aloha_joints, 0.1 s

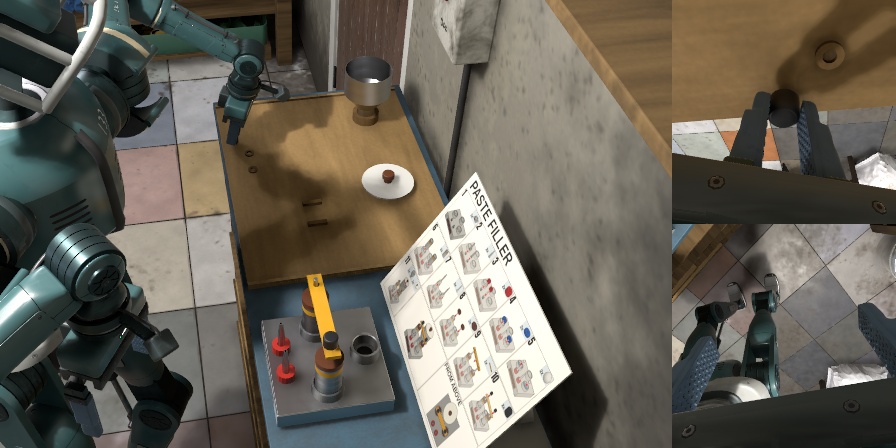R joints 118 70 -84 125 -62 111 -119, 310 -279 389, 0 0 -100, 0 -100 0, 110. L joints 94 125 -126 104 77 -71 -8, 84 581 37, -21 -3 -98, 14 -99 0, 23. Torso joints 486. Base. Camera 695 -754 1227, -19 68 -71, 95 30 3
[1.645, 2.173, -2.196, 1.807, 1.345, -1.247, -0.147, 0.21, 2.067, 1.220, -1.458, 2.180, -1.076, 1.930, -2.080, 1.00, 0.486, 0.000, 0.000, 0.000]

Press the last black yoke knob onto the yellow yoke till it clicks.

[1.654, 2.161, -2.163, 1.928, 1.325, -1.319, -0.021, 0.01, 2.063, 1.221, -1.460, 2.182, -1.079, 1.926, -2.081, 1.00, 0.488, 0.000, 0.000, 0.000]
